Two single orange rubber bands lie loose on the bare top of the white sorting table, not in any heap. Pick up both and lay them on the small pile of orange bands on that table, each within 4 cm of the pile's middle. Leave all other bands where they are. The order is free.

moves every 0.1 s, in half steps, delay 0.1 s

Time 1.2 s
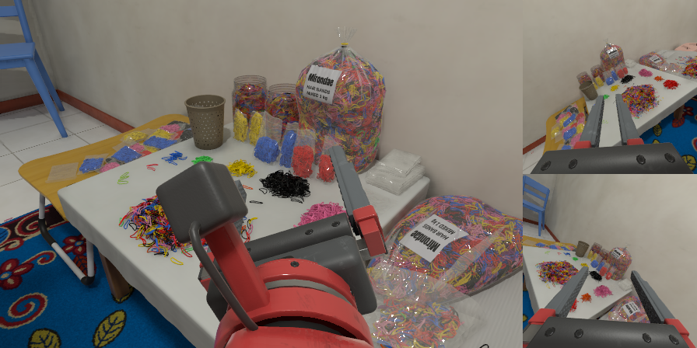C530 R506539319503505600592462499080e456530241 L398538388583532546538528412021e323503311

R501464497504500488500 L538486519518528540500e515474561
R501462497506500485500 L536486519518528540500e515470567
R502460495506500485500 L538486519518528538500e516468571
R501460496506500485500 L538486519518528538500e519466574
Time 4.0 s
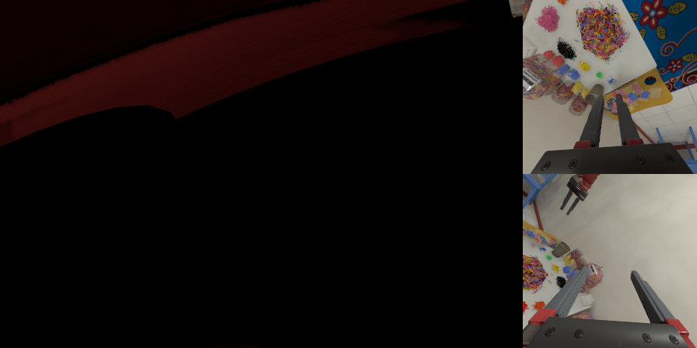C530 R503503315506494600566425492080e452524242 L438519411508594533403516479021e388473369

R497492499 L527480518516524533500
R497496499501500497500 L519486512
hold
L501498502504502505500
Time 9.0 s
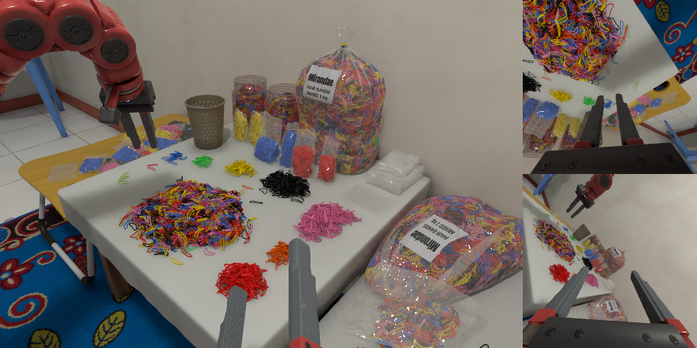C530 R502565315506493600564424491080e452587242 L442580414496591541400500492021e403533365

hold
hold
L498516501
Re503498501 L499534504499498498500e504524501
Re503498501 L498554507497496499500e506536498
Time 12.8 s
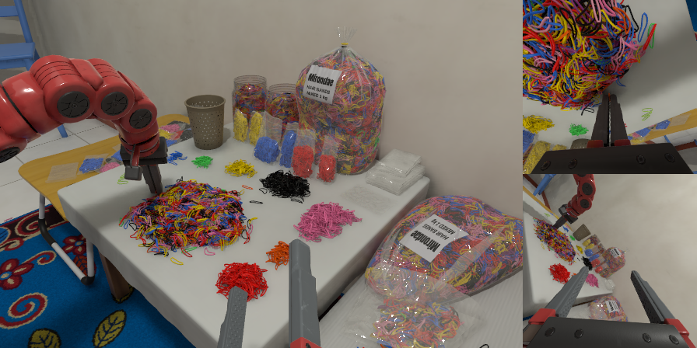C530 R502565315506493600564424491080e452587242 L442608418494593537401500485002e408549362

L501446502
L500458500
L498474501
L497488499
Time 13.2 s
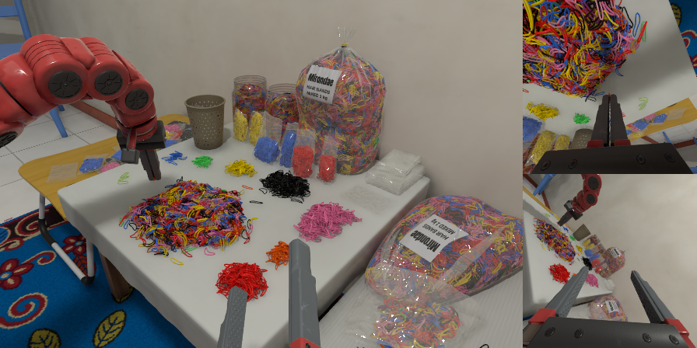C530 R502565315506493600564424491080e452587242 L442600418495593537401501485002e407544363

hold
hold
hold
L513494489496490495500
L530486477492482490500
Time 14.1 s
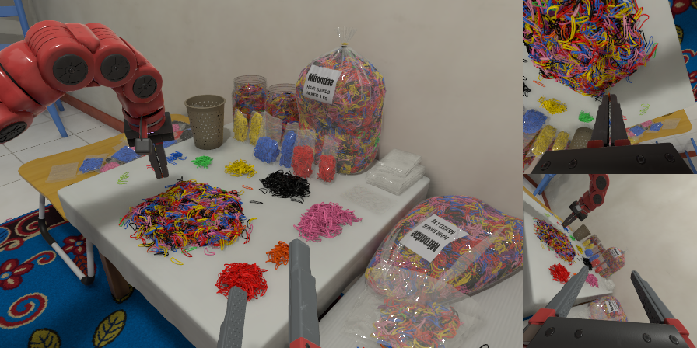C530 R502565315506493600564424491080e452587242 L449596412497595532404506472002e411541363

L548494460485460480500
L541500465484458478500
L546500463483458476500
L553500456483458476500
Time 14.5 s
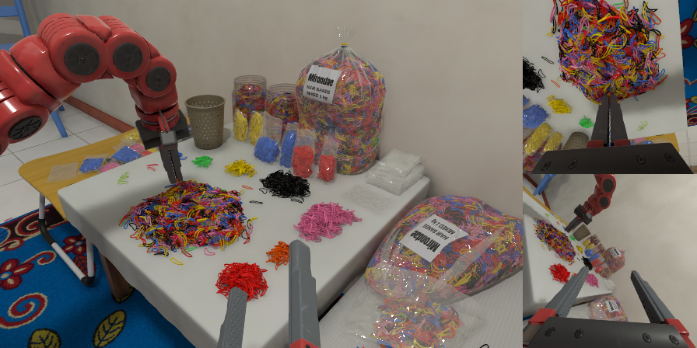C530 R502565315506493600564424491080e452587242 L457595406501597524413513452002e418540362

L561502451483458476500
L563502449483458476500
L565502448483456476500
L565502448483456476500
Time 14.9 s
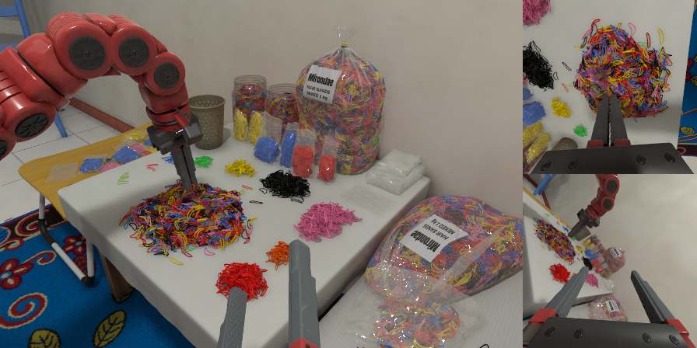C530 R502565315506493600564424491080e452587242 L467595399509598516428518432002e421539361

L565502450483456476500
L565502450483458476500
L565500450483458476500
L565500450483458476500
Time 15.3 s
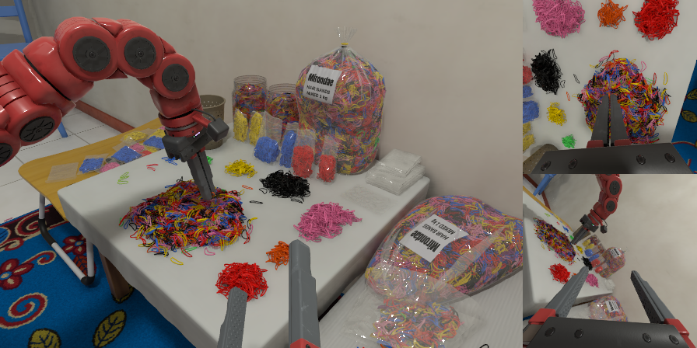C530 R502565315506493600564424491080e452587242 L477595391518598511448519416002e423539359

L565500450483458476500
L565500450483458476500e512500481
L567500449483458476500e511500477
L566498452483456476500
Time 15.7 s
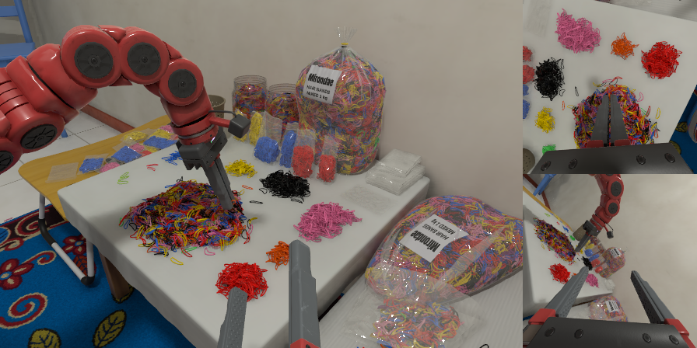C530 R502565315506493600564424491080e452587242 L487595384527596507471515406002e425541357

L564498452483456476500
L563498455483456476500
L553498463483458476500
L545500470486460477500
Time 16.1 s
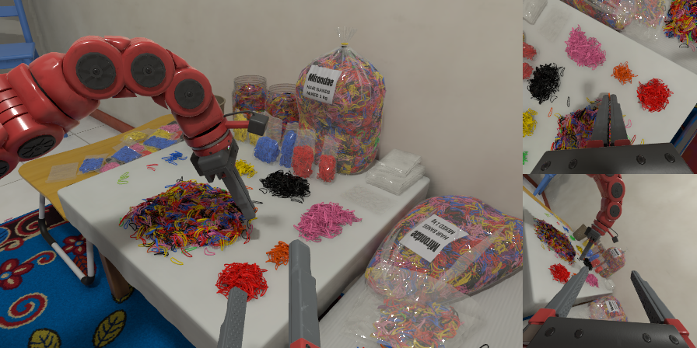C530 R502565315506493600564424491080e452587242 L497595376537593506495509400002e427542353

L545508470486464479500
L549520464490472484500
L546542463492482490500
L538556470
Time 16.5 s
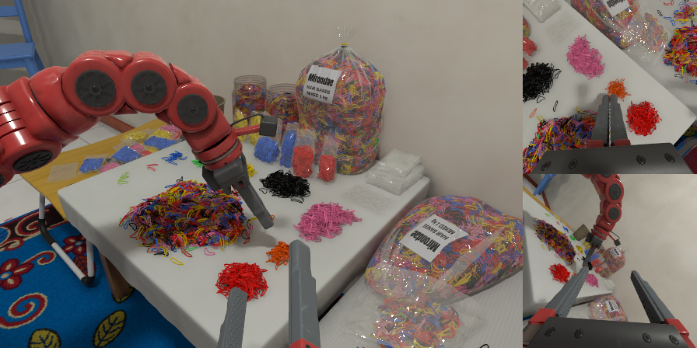C530 R502565315506493600564424491080e452587242 L504596371545589507514501401002e427544350

L526560478
L514554487
L507536495
hold
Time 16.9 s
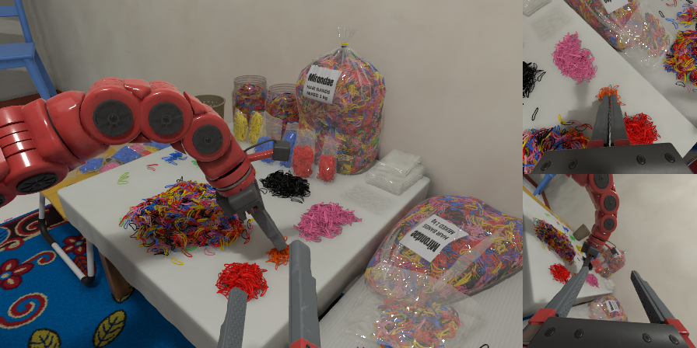C530 R502565315506493600564424491080e452587242 L508605368546589507517499401002e431549345

hold
L499502498502500499500
hold
hold
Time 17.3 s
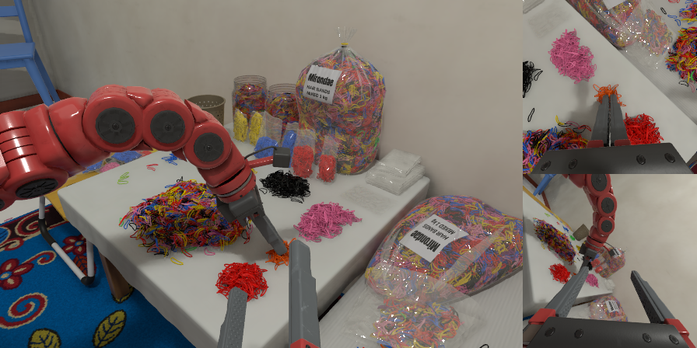C530 R502565315506493600564424491080e452587242 L508606368546589508517500401002e431550345

L500500500
hold
hold
hold
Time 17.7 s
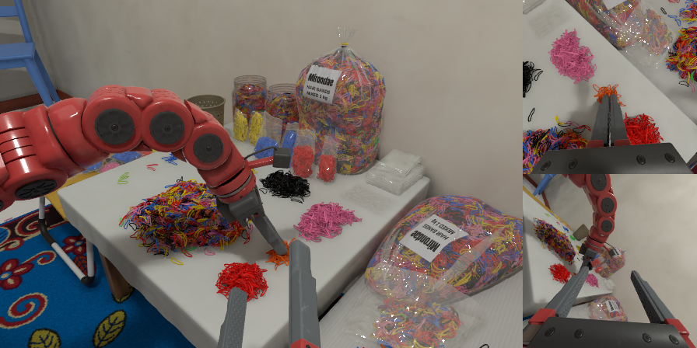C530 R502565315506493600564424491080e452587242 L509606368546588508517500401002e431550345

L503500501
hold
hold
hold
hold
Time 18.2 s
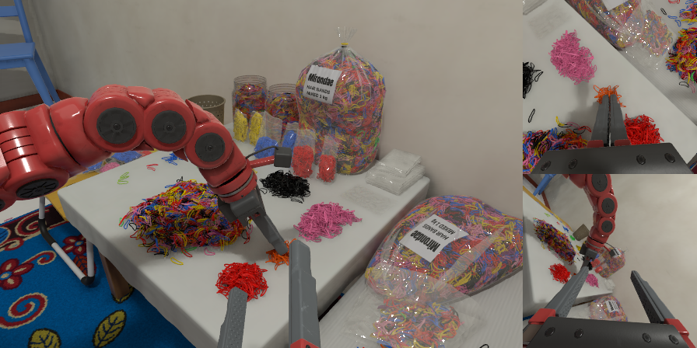C530 R502565315506493600564424491080e452587242 L509606368546588508517500401002e431550344

hold
hold
hold
L498500501500500500515
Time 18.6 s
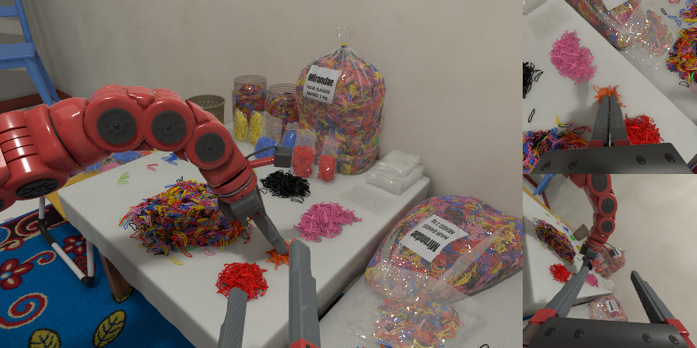C530 R502565315506493600564424491080e452587242 L509606368546588508517500401002e431550344

hold
hold
hold
hold
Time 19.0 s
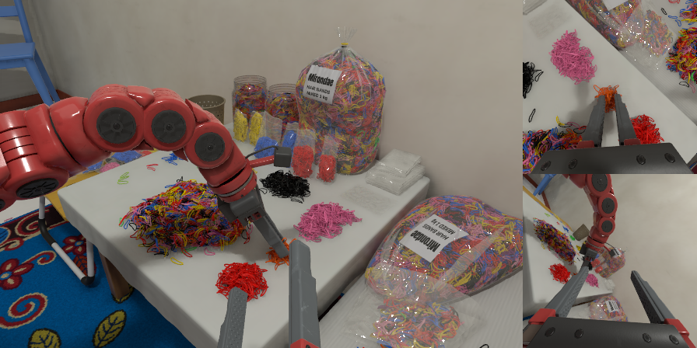C530 R502565315506493600564424491080e452587242 L509606368546588508517500401017e431550345

hold
L499494498
L499480498
L498458505
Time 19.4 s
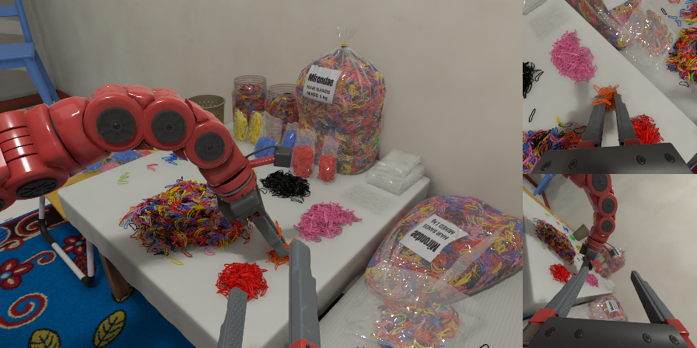C530 R502565315506493600564424491080e452587242 L509606368546588508517500401017e431550345

L493440515
L483436542499500498514
L471450574500502494500
L460468605501504491500
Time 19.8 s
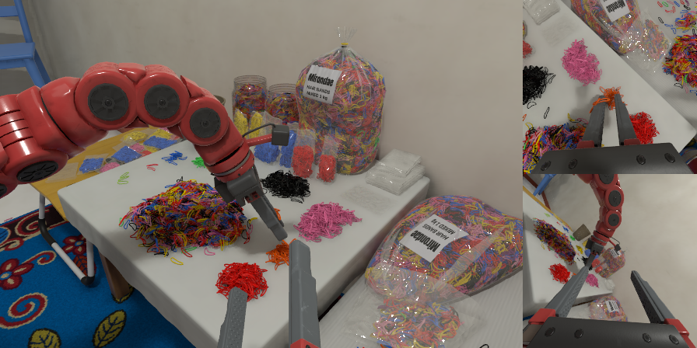C530 R502565315506493600564424491080e452587242 L508597371546588508517500401017e430546347

L452486625501504489500
L449494634502504489500
L448496637502504489500
L448498637502504489500
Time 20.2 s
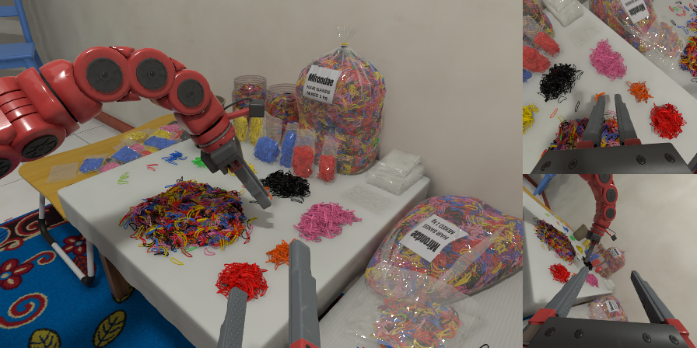C530 R502565315506493600564424491080e452587242 L501594389551586507515500401025e425543356

L447502635502504489500
L451506627502502489500
L453514614504502492500
L463518593502502495500
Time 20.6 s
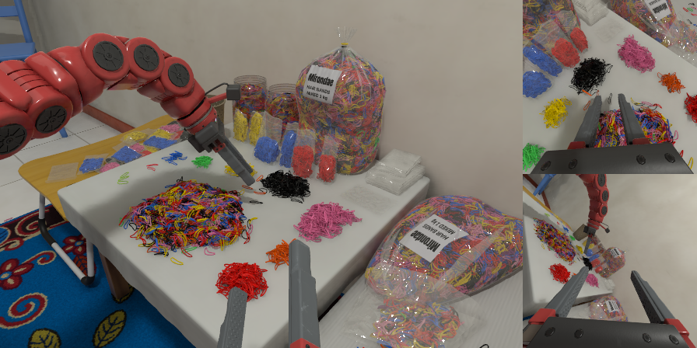C530 R502565315506493600564424491080e452587242 L493595410556582506513499401031e423540366

L470520572503502497500
L481514549
L488510525
L495504510502500499500
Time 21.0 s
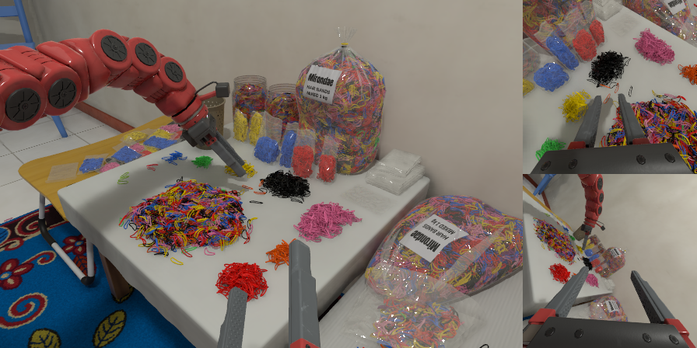C530 R502565315506493600564424491080e452587242 L489597421558581506511500401031e423536374

hold
hold
hold
hold
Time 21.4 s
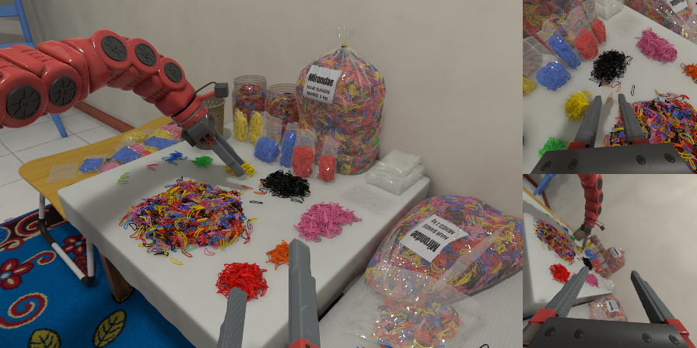C530 R502565315506493600564424491080e452587242 L489598422558581507511500401031e423536375

hold
hold
hold
hold
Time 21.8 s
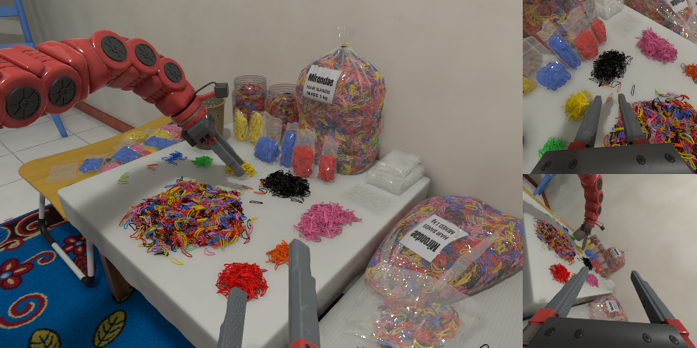C530 R502565315506493600564424491080e452587242 L489598422558581507512500401031e423536375

hold
hold
hold
hold
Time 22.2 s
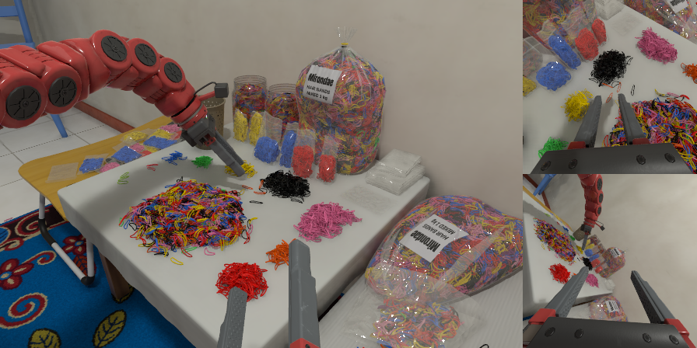C530 R502565315506493600564424491080e452587242 L489598422558581507512500401031e423536375

hold
hold
hold
hold
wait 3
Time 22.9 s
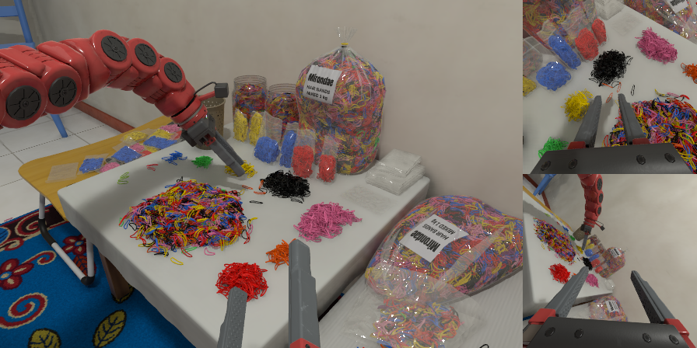C530 R502565315506493600564424491080e452587242 L489598422558581507512500401031e423536375

hold
hold
hold
L505512502
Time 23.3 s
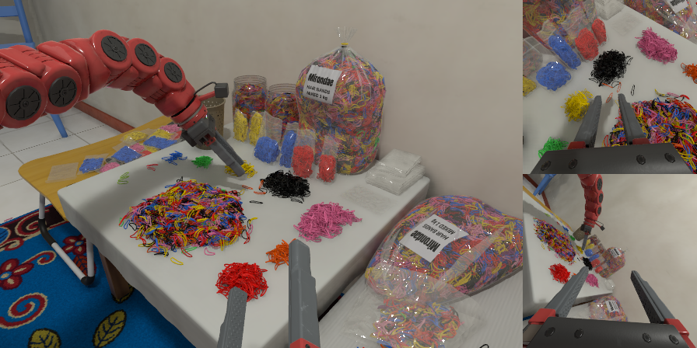C530 R502565315506493600564424491080e452587242 L489598422558581507512500401031e423536375

L512524504
L521540505
L525546504
L523544505
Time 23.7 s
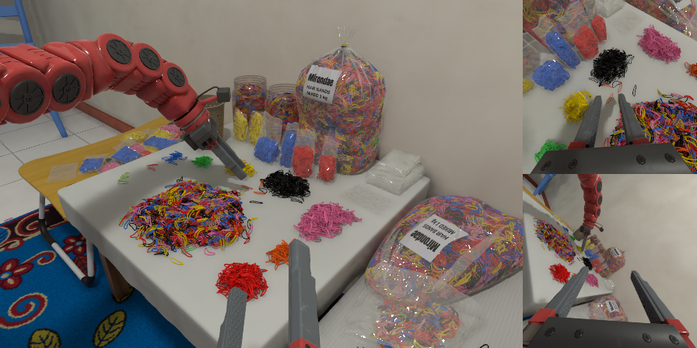C530 R502565315506493600564424491080e452587242 L490601423558581507512500401031e425536376

L516544503
L509536501
L505526502
L500518500
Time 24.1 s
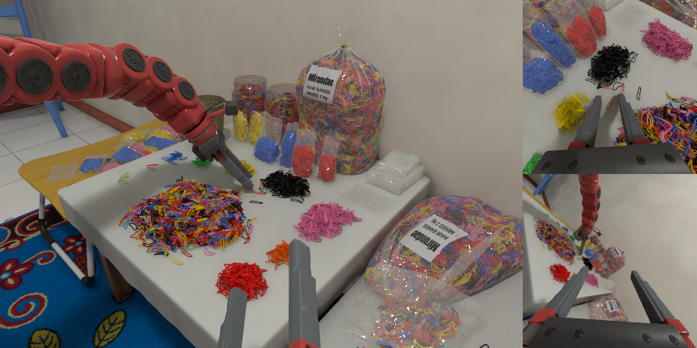C530 R502565315506493600564424491080e452587242 L493608423558581507511500401031e427534380

hold
hold
hold
L499506498
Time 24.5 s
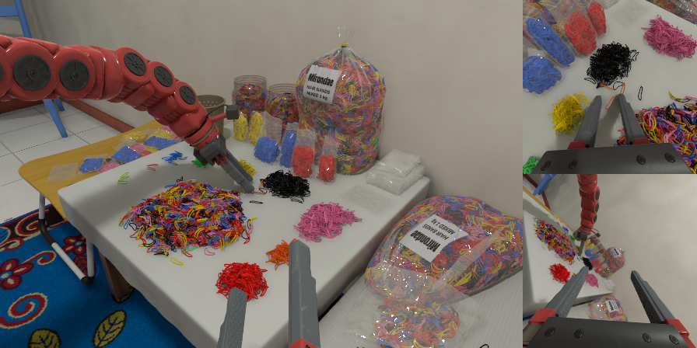C530 R502565315506493600564424491080e452587242 L493609423558581507512500401031e426534382

hold
hold
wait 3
L500506500500500500497
L500506500500500500509
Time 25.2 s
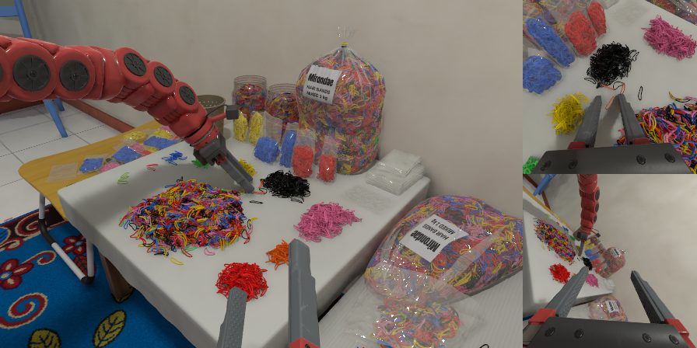C530 R502565315506493600564424491080e452587242 L493609423559581507512500401031e426535382

L500506500500500500497
hold
L499506498
L499506498
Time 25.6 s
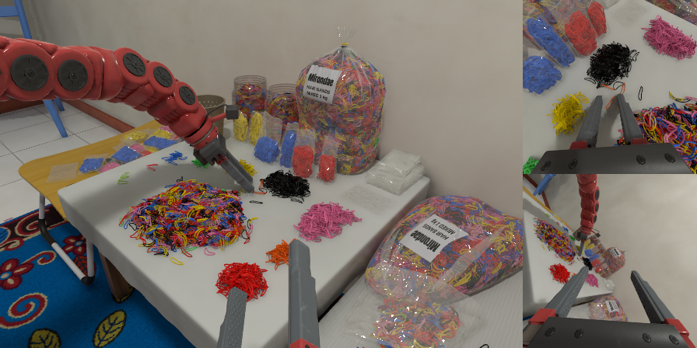C530 R502565315506493600564424491080e452587242 L493609423559581507512500401028e425535382

hold
L499506498500500500497
hold
L499506498500500500497
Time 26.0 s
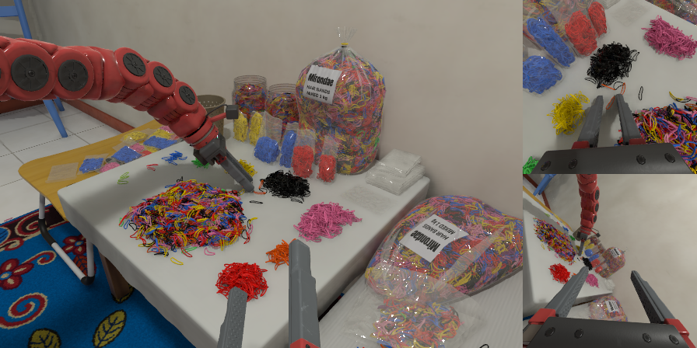C530 R502565315506493600564424491080e452587242 L493609423559581507512500401025e425535382

hold
L499506498501500502497
hold
L499506498501500502497
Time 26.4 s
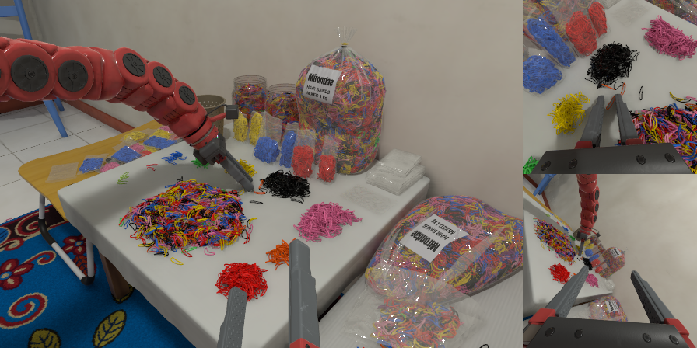C530 R502565315506493600564424491080e452587242 L493609424559581507512500401020e425535382

L499506498500500500500
L499506498500500500497
hold
L499506498500500500497
